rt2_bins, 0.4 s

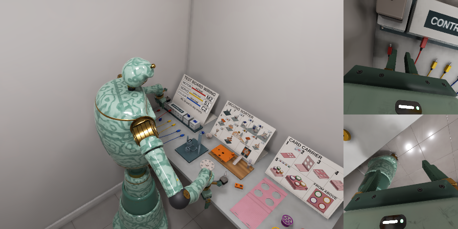R 315 -355 62, 0 0 -100, 0 -100 0, 110. L 355 565 70, 18 11 -98, 36 -93 -4, 22. Base. Camera -132 -1001 1300, 27 73 -63, 94 -33 2

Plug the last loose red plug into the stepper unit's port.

0 128 128 128 128 128 128 0 111 144 125 133 128 131 205 128 128 128
